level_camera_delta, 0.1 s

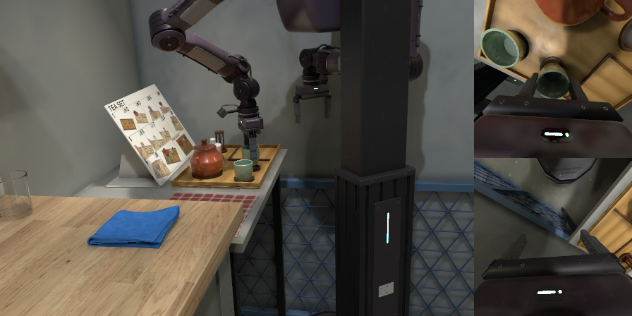R 245 384 1653, 0 100 0, -92 0 -39, 110. L 14 449 1487, 0 100 0, -23 0 97, 59. Base. Camera 515, -2 30 95, 100 7 0

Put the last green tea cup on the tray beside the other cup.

R502500482500489500479 L498514498500500500490 B500500500
